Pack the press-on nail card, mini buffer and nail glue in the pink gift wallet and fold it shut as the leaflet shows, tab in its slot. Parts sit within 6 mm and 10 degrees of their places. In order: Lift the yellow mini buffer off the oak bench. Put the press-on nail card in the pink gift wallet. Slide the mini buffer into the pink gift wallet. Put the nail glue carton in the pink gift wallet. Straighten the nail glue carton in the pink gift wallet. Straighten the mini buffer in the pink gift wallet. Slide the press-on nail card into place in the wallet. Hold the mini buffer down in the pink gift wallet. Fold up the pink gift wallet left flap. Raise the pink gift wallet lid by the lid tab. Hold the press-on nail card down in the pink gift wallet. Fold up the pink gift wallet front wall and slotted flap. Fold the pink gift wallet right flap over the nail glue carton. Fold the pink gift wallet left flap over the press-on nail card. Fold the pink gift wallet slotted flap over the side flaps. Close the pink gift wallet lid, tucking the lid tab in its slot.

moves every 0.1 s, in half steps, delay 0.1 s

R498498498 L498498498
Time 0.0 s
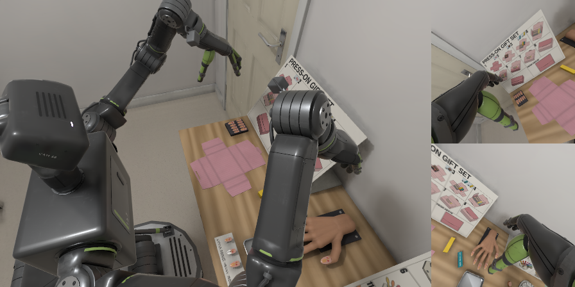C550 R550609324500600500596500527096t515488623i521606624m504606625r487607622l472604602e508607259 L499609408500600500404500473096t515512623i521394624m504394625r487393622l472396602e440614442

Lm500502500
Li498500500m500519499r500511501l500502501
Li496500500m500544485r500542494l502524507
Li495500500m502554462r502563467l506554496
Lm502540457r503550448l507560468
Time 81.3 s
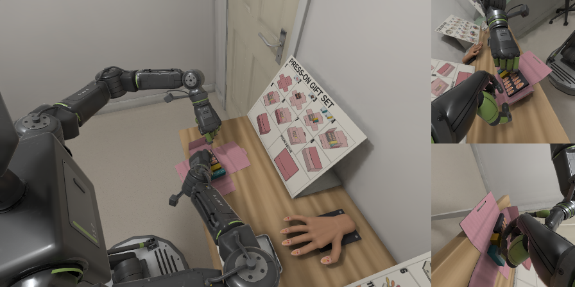C550 R489682372546582535451491587000t517541604i520551605m507545563r490543556l478542551e510618271 L486671398501600500456500590022t516480608i517432608m507455565r490459559l478459553e405629429

L587504488503500494500t501497498i500499500r500500502l500500502
L589508490503500494500t500497499m500500503l501502503
L587520490503500494500r500500502
L585534490r500500502l501501503
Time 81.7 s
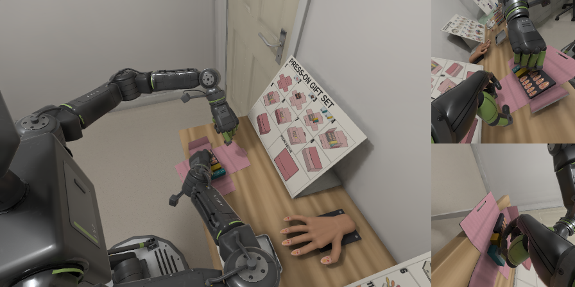C550 R489682372546582535451490587000t517541604i520551605m507545563r490543556l478542551e510618271 L504670396504600501456501590025t517481606i516426607m507456573r490459562l478460557e421629423

L574548492r500500502
L557556492502500498500r500500502
L536554495
L518546498r500501501
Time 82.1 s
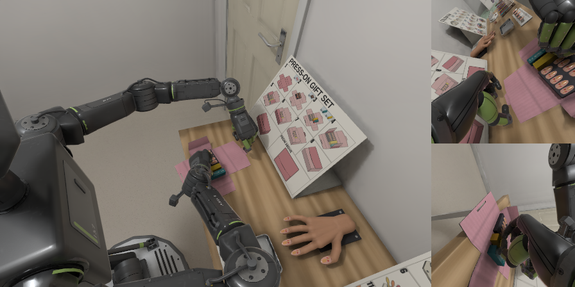C550 R489682372546582535451490586000t517541604i520551605m507545563r490543556l478542551e510618271 L520680395506600502456501590024t516480606i516426607m507456574r490459565l479461559e436632411

L508536499
L502528500
L500514500
hold
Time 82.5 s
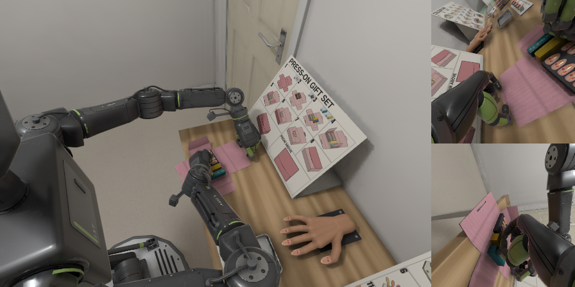C550 R489682372546582535451490586000t517541604i520551605m507545563r490543556l478542551e510618271 L523688394507600502456501590024t516480606i517426607m507456574r490460566l479461560e439636407

hold
Lt501496500i500504501
hold
hold
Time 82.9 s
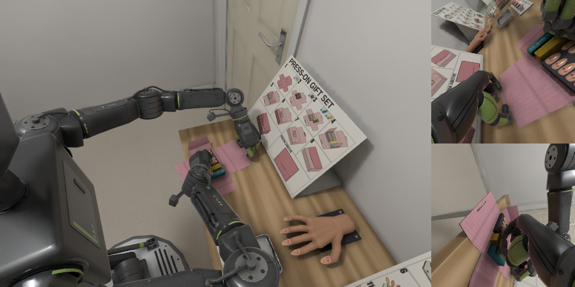C550 R489682372546582535451490587000t517541604i520551605m507545563r490543556l478542551e510618271 L523688394507600502456501590022t516479606i517428607m507456574r490460566l479461560e439636407

Lt500501500i500504501
Li500504501
Li500504501
Li501504501
Li501504501
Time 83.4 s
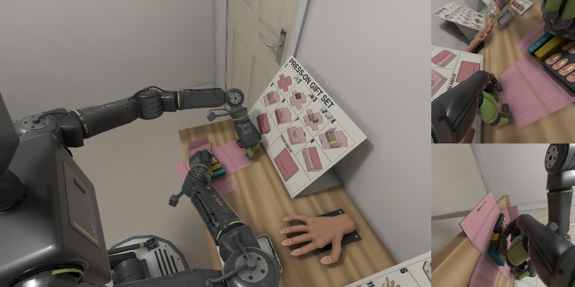C550 R489682372546582535451490587000t517541604i520551605m507545563r490543556l478542551e510618271 L523688394507600502456501590020t517479606i517433607m507456574r490460566l479461560e439636407

Lt500497500i500502500
Lt500494499i500504498m500500497r500500497l500500498
L495504505t501491498i501507497l501500497
Lt501493498m500500497r500500497
L498504502m500500497r500500497l501499497
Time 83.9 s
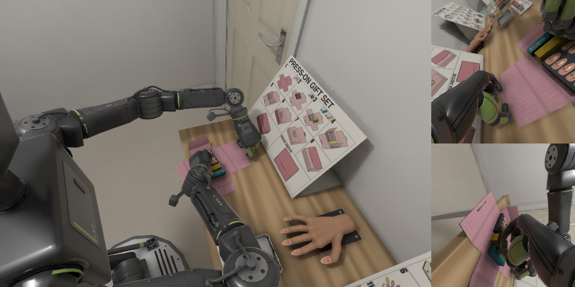C550 R489682372546582535451490586000t517541604i520551605m507545563r490543556l478542551e510618271 L523688394507600502456501590018t516477607i517432608m507456571r490460563l479461557e439636407

Lm500500497r500500497
hold
Lm500500497r500499497l500500498
hold
Lm500500497r500499497l500500498
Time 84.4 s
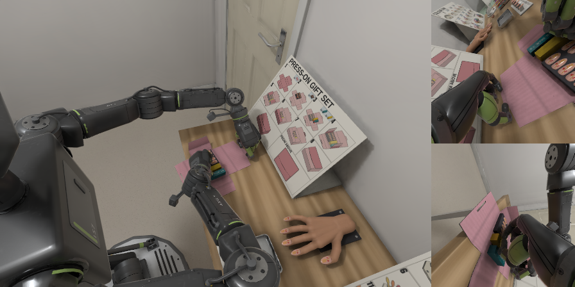C550 R489682372546582535451490587000t517541604i520551605m507545563r490543556l478542551e510618271 L523688394507600502456501590018t517477607i517432608m507456567r490460560l479460554e439636407

L498502502502500498500e491496507
L496496501505500491500m500499498r500499498l500499498
L494488499508500487500
L494478499508500485500
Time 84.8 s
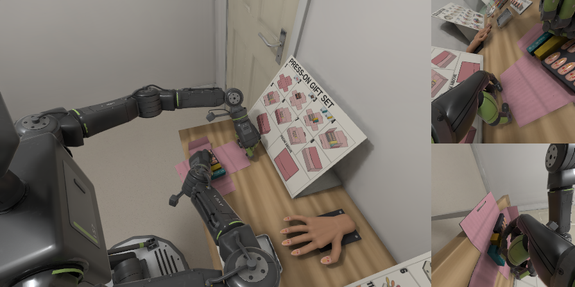C550 R489682372546582535451490586000t517541604i520551605m507545563r490543556l478542551e510618271 L523688394511599505456500590018t517477607i517432608m507456564r490459557l479460552e436635411

L492474497508500483500m500500499r499498499l500499499
L490472497507500481500
L488472498507500481500
L485470496509500479500
